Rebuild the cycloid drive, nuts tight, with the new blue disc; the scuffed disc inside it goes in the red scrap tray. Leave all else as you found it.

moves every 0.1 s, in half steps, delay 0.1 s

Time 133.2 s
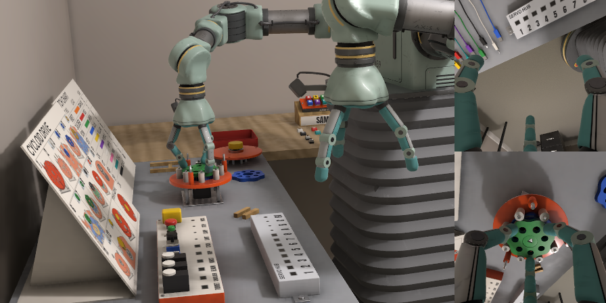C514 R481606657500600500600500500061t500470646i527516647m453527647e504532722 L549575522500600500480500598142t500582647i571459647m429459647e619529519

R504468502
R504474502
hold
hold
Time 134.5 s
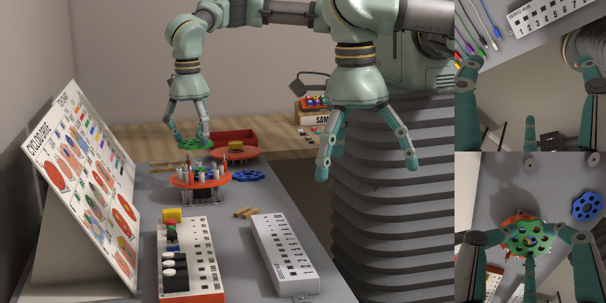C514 R478593673500600500600500500061t500470646i527516647m453527647e507523737 L549575522500600500480500598142t500582647i571459647m429459647e619529519

R477498641
R477498643
R477498643
R477498643
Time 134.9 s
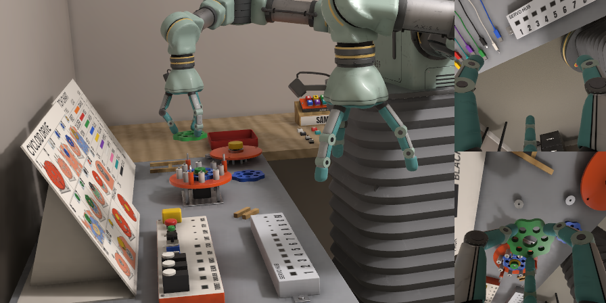C514 R473593695500600500600500500061t500470646i527516647m453527647e512523753 L549575522500600500480500598142t500582647i571459647m429459647e619529519

R477496643
R477498643
R477498643
R477498641
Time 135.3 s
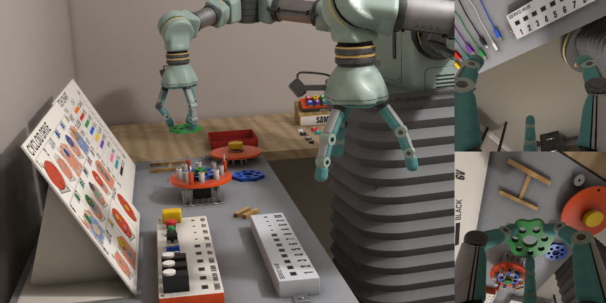C514 R469593718500600500600500500061t500470646i527516647m453527647e519523767 L549575522500600500480500598142t500582647i571459647m429459647e619529519

R477498641
R477496641
R479498642
R479498642
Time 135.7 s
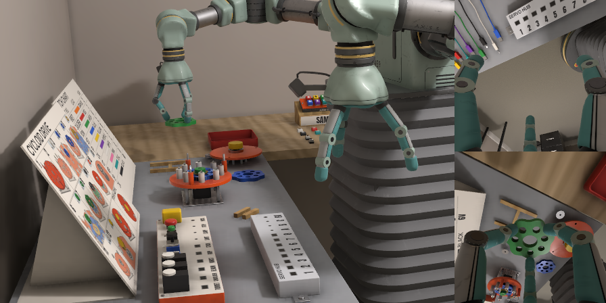C514 R465593740500600500600500500061t500470646i527516647m453527647e526524775 L549575522500600500480500598142t500582647i571459647m429459647e619529519

R478504639
R478524630
R481550616
R487584583
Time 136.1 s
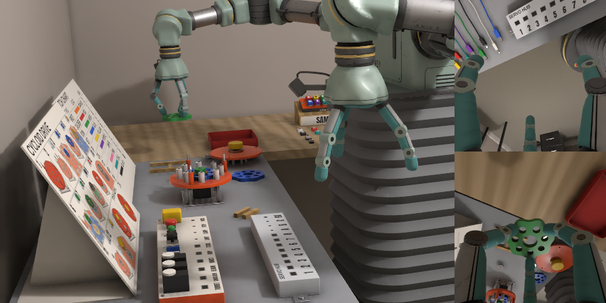C514 R461594763501600499600499500061t500470646i527516647m453527647e529526779 L549575522500600500480500598142t500582647i571459647m429459647e619529519

R494608551
R499614524
R502604510
R502580501
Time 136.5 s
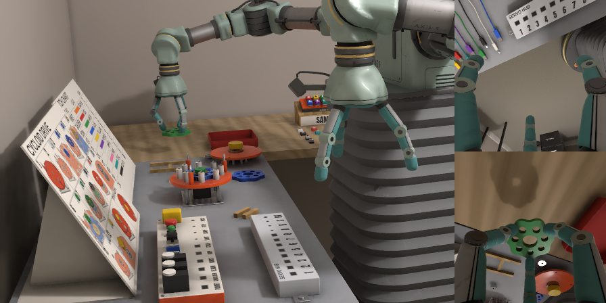C514 R459610773501600500600499500061t500470646i527516647m453527647e528534778 L549575522500600500480500598142t500582647i571459647m429459647e619529519

R503558499
R503532499
hold
hold
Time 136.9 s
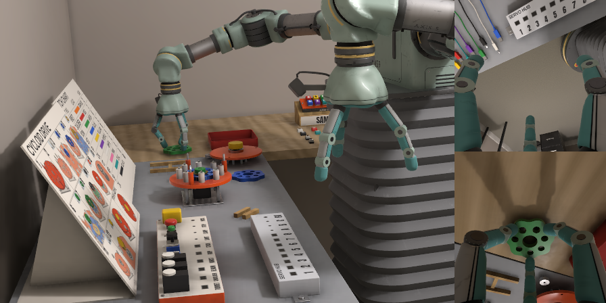C514 R459621774500600500600500500061t500470646i527516647m453527647e526540777 L549575522500600500480500598142t500582647i571459647m429459647e619529519

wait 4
R503496499
hold
hold
hold
Rt500495500i503502500m494503500
hold
hold
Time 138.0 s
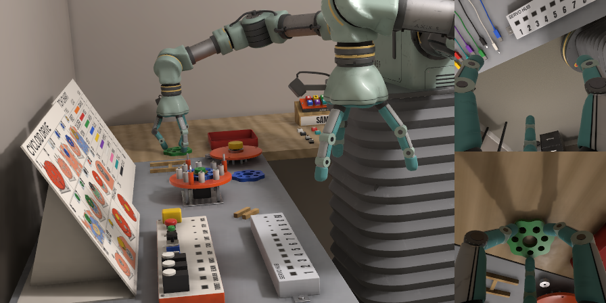C514 R459622774500600500600500500061t500470646i527516647m453527647e526540777 L549575522500600500480500598142t500582647i571459647m429459647e619529519

R503498499t500494500i504502500m496503499
Rt500494500i504502500
Rt500494500i504502500m500501500
Ri504502500
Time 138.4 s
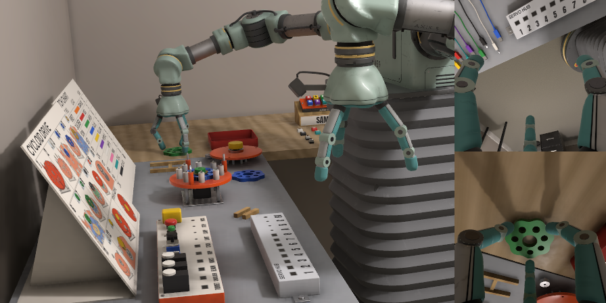C514 R459622774500600500600500500074t500462646i531518647m447530647e526540777 L549575522500600500480500598142t500582647i571459647m429459647e619529519

Ri504502500
hold
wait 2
R502474501t500508500i492496500m507496500
R503446499t500512500i490494500m510494500
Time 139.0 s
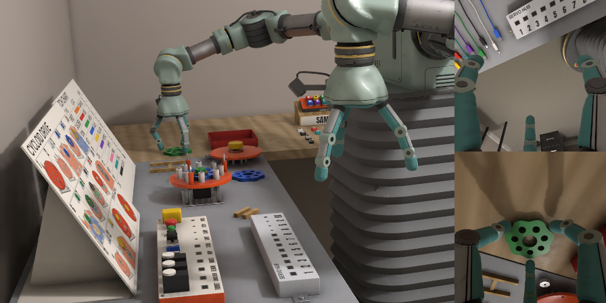C514 R459622773500600500600500500080t500459646i536520647m447531647e526541777 L549575522500600500480500598142t500582647i571459647m429459647e619529519

R503410499t500512500i490494500m510494500
R504386493500502500500t500505500i496497500m510494500e510438507
R509378469t500505500i496497500m510494500e506434505
R515388440i496498500m510494500e506436501
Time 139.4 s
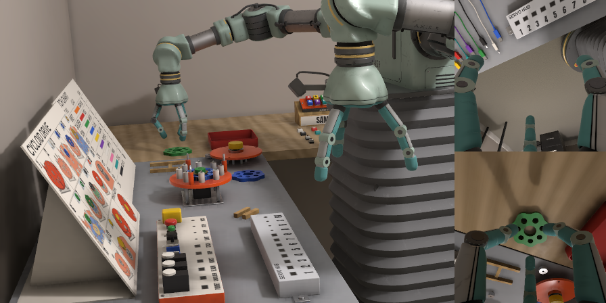C514 R459611773500600500600500500056t500471646i526515647m457524647e528535779 L549575522500600500480500598142t500582647i571459647m429459647e619529519

R521420405m511494500
R526454379m511494500
R528478362m511494500
R529490355t500503499i497498499m502499499
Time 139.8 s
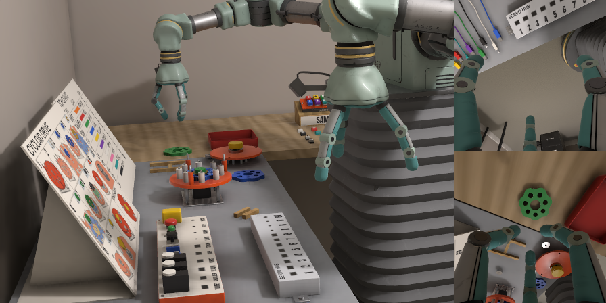C514 R462596761500600500600500499042t500474646i522513647m470518647e529526779 L549575522500600500480500598142t500582647i571459647m429459647e619529519

R532496354498502499500t500506498i493496497m504497497
R532498354t500501500i499499500m502499500
R532498354t500502500i497498499m507496499
R532498354t500504499i495497498m510495498
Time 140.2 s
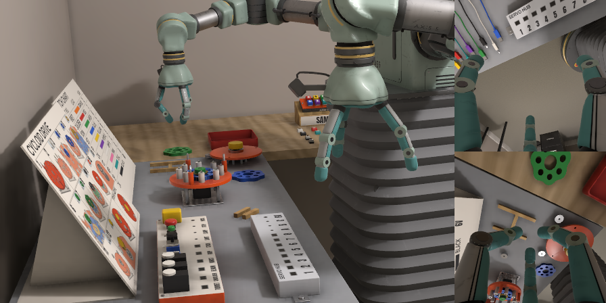C514 R466596737500600500600500499031t500478645i518510645m476514645e525525774 L549575522500600500480500598142t500582647i571459647m429459647e619529519

R531498356t500497501i503502501m501499501
R531498356
R531498356500502500500m496502502
R530498354
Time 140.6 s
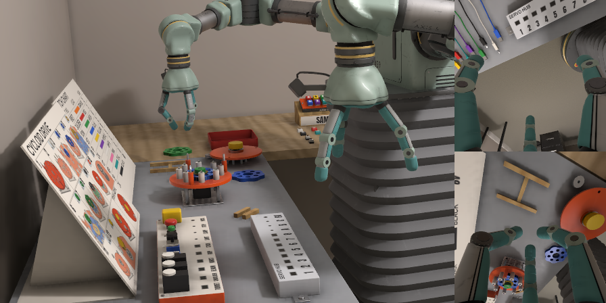C514 R471596714500600500600500498030t500476646i519511646m480512646e518524765 L549575522500600500480500598142t500582647i571459647m429459647e619529519

R532498354
R532498354
R531496356
R531498356e465498383
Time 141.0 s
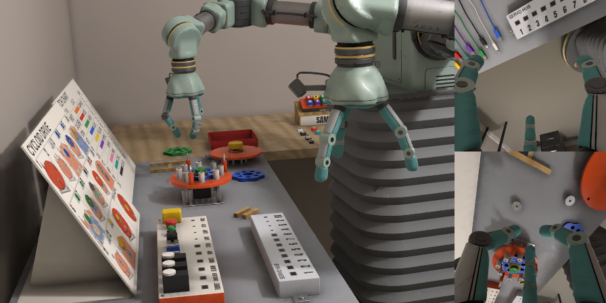C514 R475596690500600501600500497034t500475647i521512646m478512647e511524750 L549575522500600500480500598142t500582647i571459647m429459647e619529519

R531498356
R529504360
R526516379
R522528404497502501500
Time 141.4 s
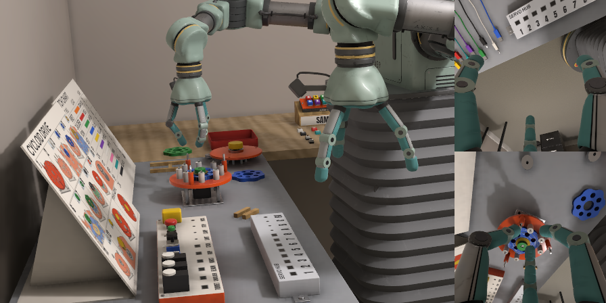C514 R480596667500600501600500497034t500475647i521512646m478512647e505524731 L549575522500600500480500598142t500582647i571459647m429459647e619529519

R515526440
hold
hold
R503500499500500500500
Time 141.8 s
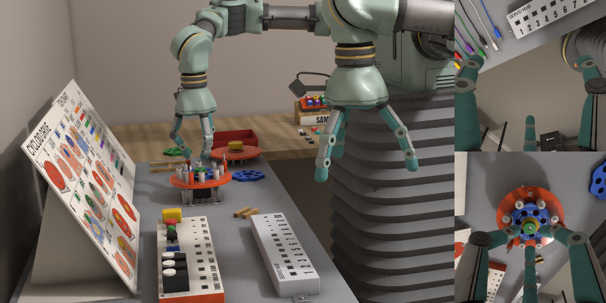C514 R482600654500600500600500497034t500475647i521512646m478512647e504527720 L549575522500600500480500598142t500582647i571459647m429459647e619529519

R502498501
hold
hold
R502512501
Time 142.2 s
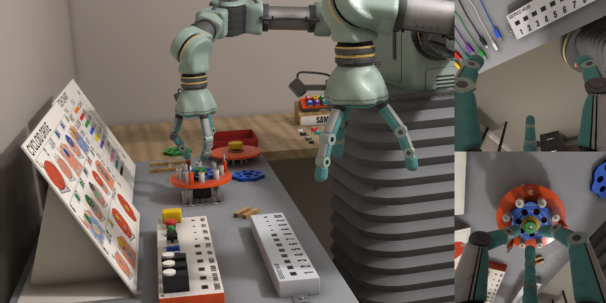C514 R482600654500600500600500497034t500475647i521512646m478512647e504528720 L549575522500600500480500598142t500582647i571459647m429459647e619529519

R502528501
R504542502
R503544504
R503532504
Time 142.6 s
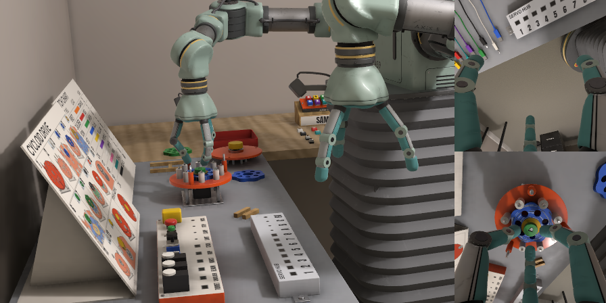C514 R482604653500600500600500497034t500475647i521512646m478512647e504530719 L549575522500600500480500598142t500582647i571459647m429459647e619529519

hold
hold
hold
hold
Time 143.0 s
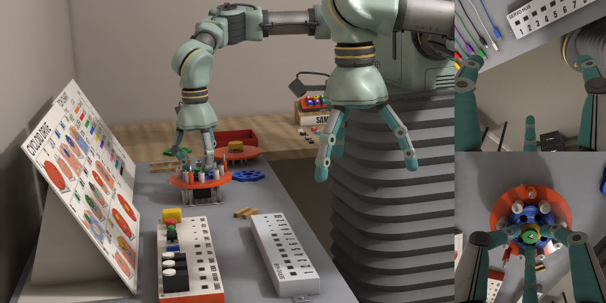C514 R482608654500600500600500497034t500475647i521512646m478512647e504533719 L549575522500600500480500598142t500582647i571459647m429459647e619529519

hold
hold
R501498503
R500498504
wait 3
Rt500505500i497498500m504498500
Rt500512500i490494500m511494500
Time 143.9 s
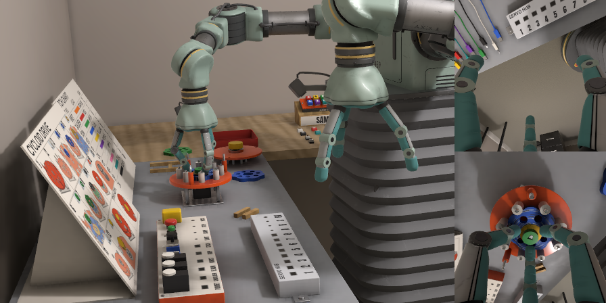C514 R482608654500600500600500497034t500475647i521512646m478512647e504533719 L549575522500600500480500598142t500582647i571459647m429459647e619529519

Rt500503499i496498499m504498499
Rt500502500i498499500m502499500
Rt500503498i496498498m504498498
Rt500508498i492496497m509495497
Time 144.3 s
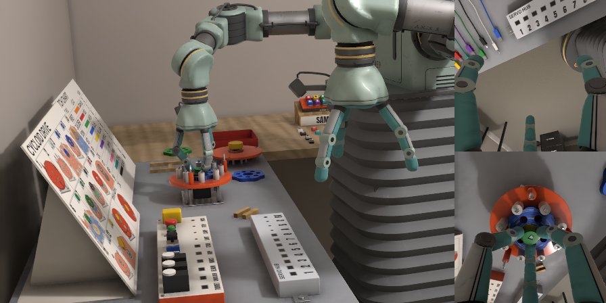C514 R482608654500600500600500497024t500480647i518510647m482510647e504533719 L549575522500600500480500598142t500582647i571459647m429459647e619529519

Rm509495496
R504492502i492496497
R504484502
R502474501
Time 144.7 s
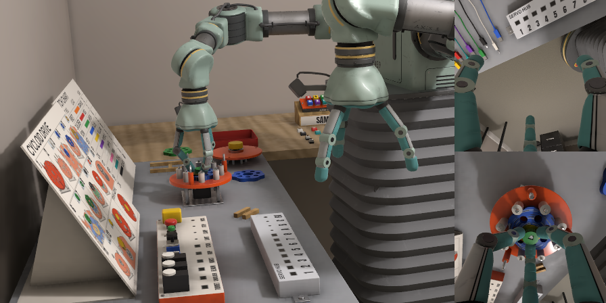C514 R482608654500600500600500497022t500482647i517510647m484510647e504533719 L549575522500600500480500598142t500582647i571459647m429459647e619529519

R501466503
R503472504
hold
hold
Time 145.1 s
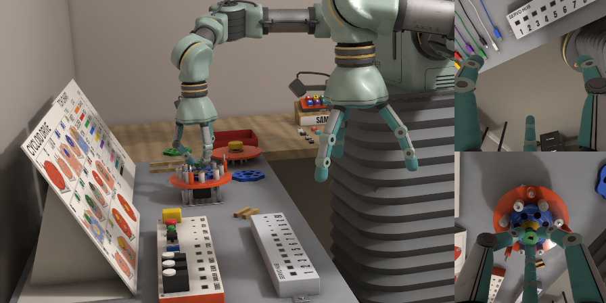C514 R482604654500600500600500496021t500482647i517510647m484510647e504530720 L549575522500600500480500598142t500582647i571459647m429459647e619529519

R502494501
R502496501
hold
hold
R502466519
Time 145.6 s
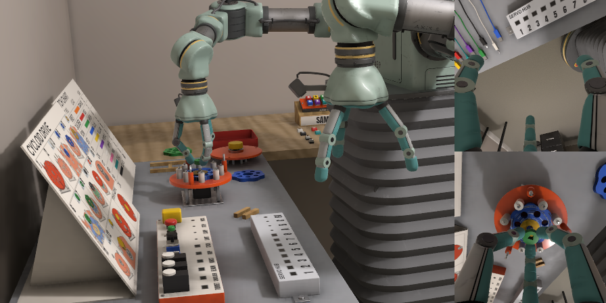C514 R482603654500600500600500497021t500482647i517510647m484510647e504529720 L549575522500600500480500598142t500582647i571459647m429459647e619529519

R503436542
R502430575
R505448606
R504472623
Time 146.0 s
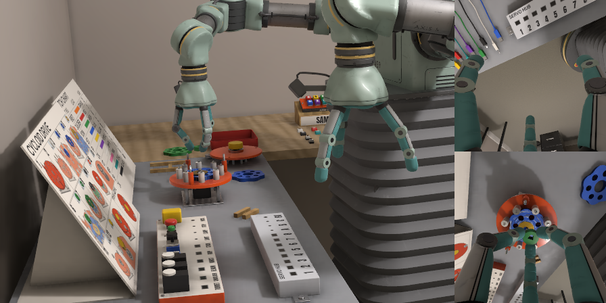C514 R482595661500600500600500497021t500482647i517510647m484510647e505525725 L549575522500600500480500598142t500582647i571459647m429459647e619529519

R504488632
R503500634
R505512631
R504542615
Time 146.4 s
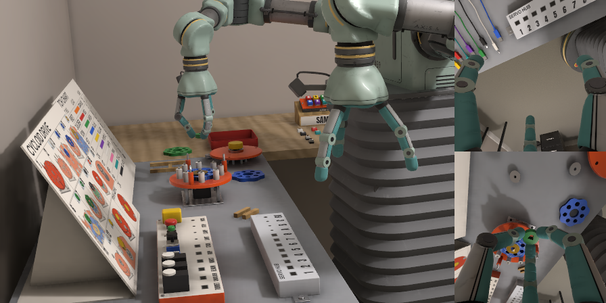C514 R482593681500600500600500497021t500482647i517510647m484510647e509522743 L549575522500600500480500598142t500582647i571459647m429459647e619529519

R506570590
R506600559
R503614533
R502612514
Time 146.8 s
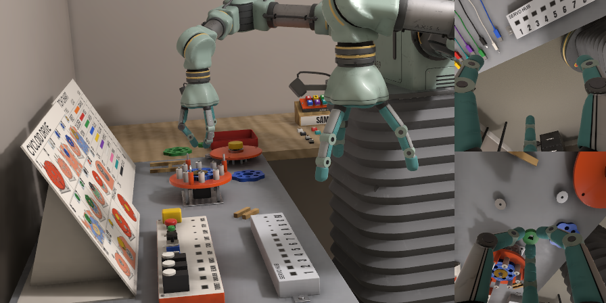C514 R483605695500600500600500497021t500482647i517510647m484510647e513528756 L549575522500600500480500598142t500582647i571459647m429459647e619529519

R502600505
R503576504
R504556502
hold
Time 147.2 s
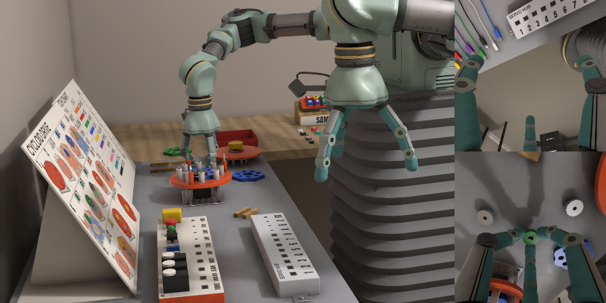C514 R483621696501600500600499497021t500482647i517510647m484510647e512538756 L549575522500600500480500598142t500582647i571459647m429459647e619529519

R502514501
hold
hold
hold
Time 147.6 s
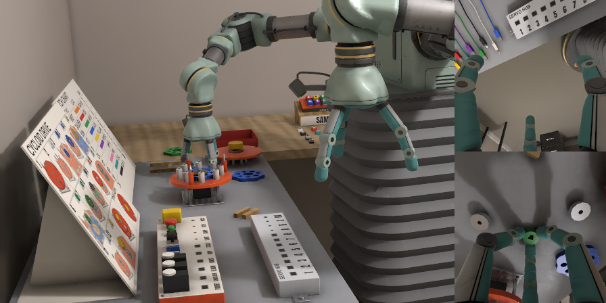C514 R483624696500600500600500497021t500482647i517510647m484510647e512540755 L549575522500600500480500598142t500582647i571459647m429459647e619529519

Rt500504498i494497498m506497498
R502496501t500502499i498499499m502499499
Rt500499500i501500500m499500500
R501492503t500498500i502501500m498501500
R501480503t500496500i503502500m497501500
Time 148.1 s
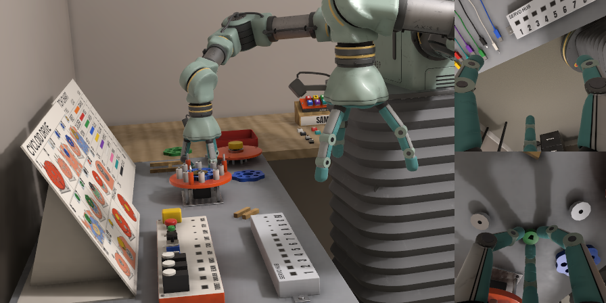C514 R483624696500600500600500497024t500481647i518510647m483510647e512540755 L549575522500600500480500598142t500582647i571459647m429459647e619529519

R501460503t500496500i504502500m496502500
R502428501t500495500m496502500
R502398501
R501378489
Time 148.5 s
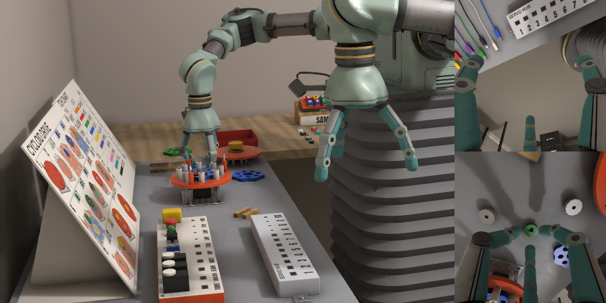C514 R483617696500600500600500497033t500476647i521512647m479512647e513537756 L549575522500600500480500598142t500582647i571459647m429459647e619529519

R502376474
R501396440
R500426408
R499458383
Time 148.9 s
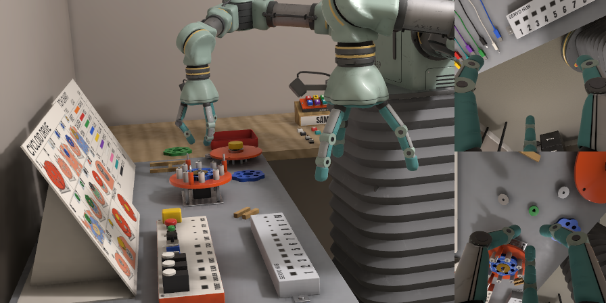C514 R483598690500600500600500497035t500475647i522512647m478513647e512527755 L549575522500600500480500598142t500582647i571459647m429459647e619529519

R497480368
R499494365
R500504368
R502518386
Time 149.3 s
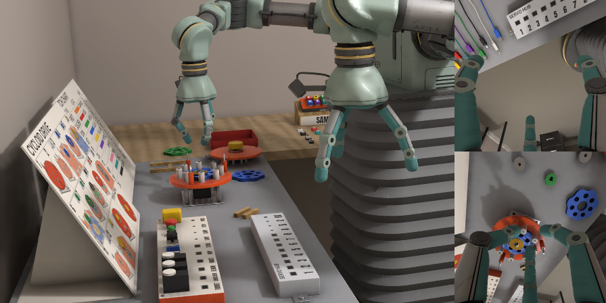C514 R482595669501600501600499497035t500475647i522512647m478513647e507524737 L549575522500600500480500598142t500582647i571459647m429459647e619529519

R501532411
R501528445
R502518474
hold
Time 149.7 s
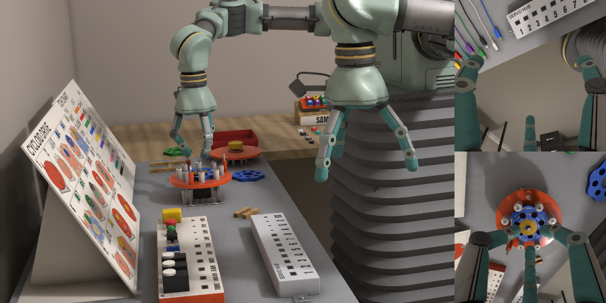C514 R482600655501600501600499497035t500475647i522512647m478513647e504528722 L549575522500600500480500598142t500582647i571459647m429459647e619529519

R502500501
hold
hold
R500516500
R501534498
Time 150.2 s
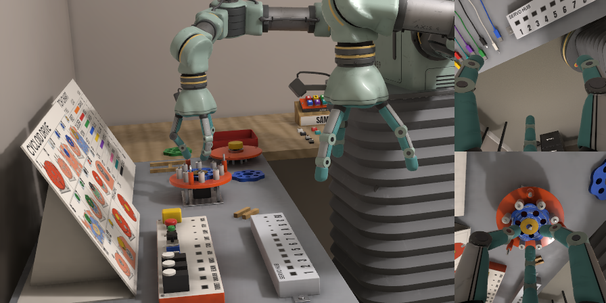C514 R482600655500600500600500497035t500475647i522512647m478513647e504528721 L549575522500600500480500598142t500582647i571459647m429459647e619529519

R500548500
R500546500
R502532501
hold
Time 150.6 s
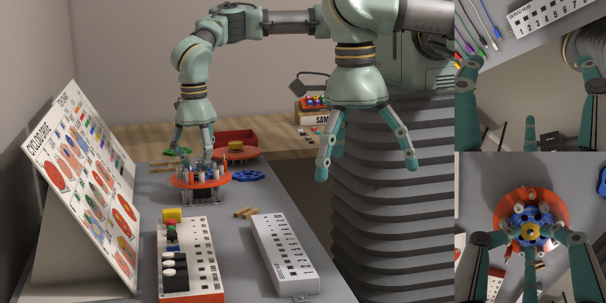C514 R482606654500600500600500497035t500475647i522512647m478513647e504533720 L549575522500600500480500598142t500582647i571459647m429459647e619529519

hold
hold
Rt500505500i495498500m504498500
R501500503t500506500m505498500
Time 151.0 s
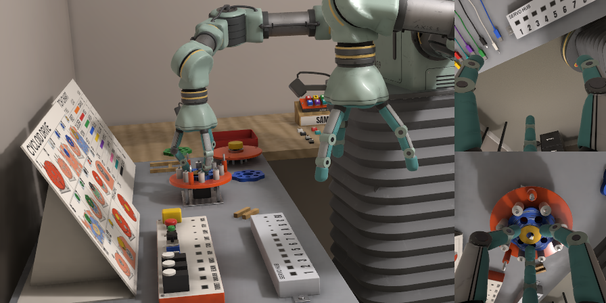C514 R482608654500600500600500497035t500475647i522512647m478512647e504534719 L549575522500600500480500598142t500582647i571459647m429459647e619529519

Rt500506500i495498500m505497500
Rt500506500i500500499m505497500
Rt500503499i498499499
Rt500504498i493496497m505497497
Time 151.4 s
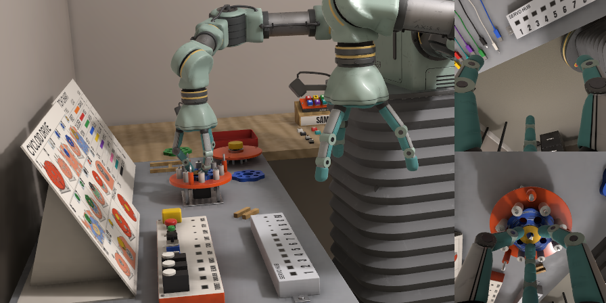C514 R482608654500600500600500497025t500481647i519511647m483510647e504534719 L549575522500600500480500598142t500582647i571459647m429459647e619529519

Rt500505498i490495497m508495496
R503496504t500505498i491495497
R501488503
R501476503
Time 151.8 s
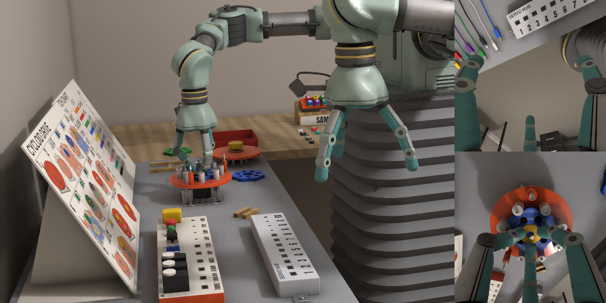C514 R482608654500600500600500497021t500483646i518510647m484509647e504534719 L549575522500600500480500598142t500582647i571459647m429459647e619529519

R501466503
R501468503
hold
hold
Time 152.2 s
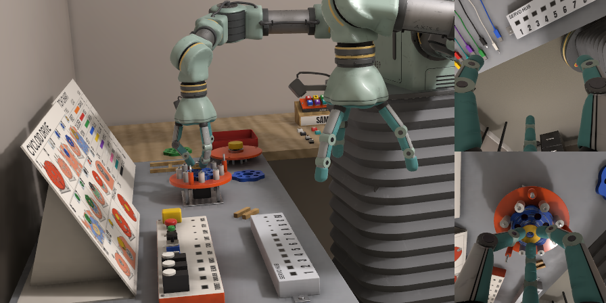C514 R482604654500600500600500497021t500483646i517509647m484510647e504531720 L549575522500600500480500598142t500582647i571459647m429459647e619529519

hold
hold
R517464497
R535434489
R564428476
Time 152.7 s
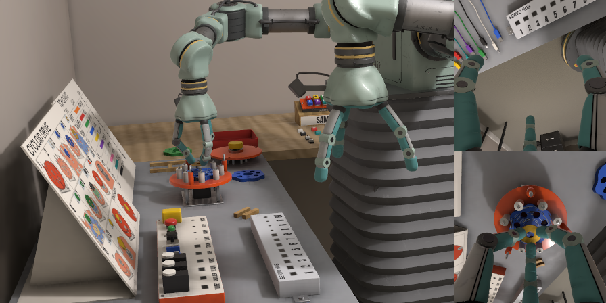C514 R483602654500600500600500496021t500483646i517509647m484510647e504530720 L549575522500600500480500598142t500582647i571459647m429459647e619529519

R591444466
R611468458
R619486455
R620500454
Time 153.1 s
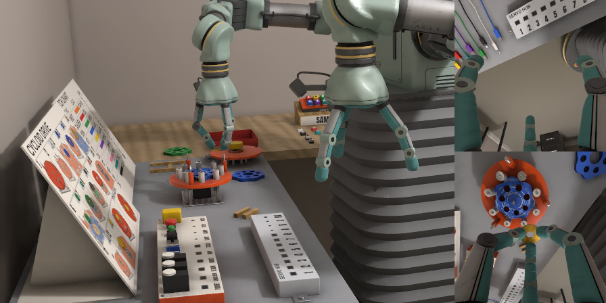C514 R497593648500600500600500497021t500483646i517509647m484510647e504524718 L549575522500600500480500598142t500582647i571459647m429459647e619529519

R618512454e500508446
R603542461
R583572470
R554600483
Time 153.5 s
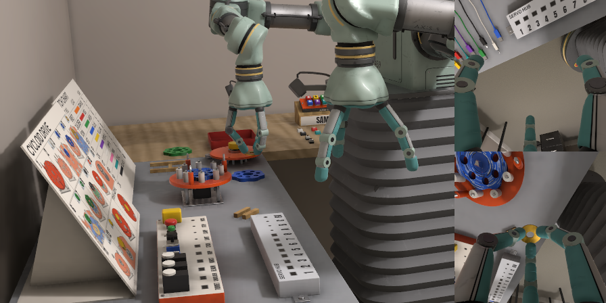C514 R514597640500600500600500497021t500483646i517509647m484510647e504525710 L549575522500600500480500598142t500582647i571459647m429459647e619529519

R529612492
R512610499
R504598502
R503576504
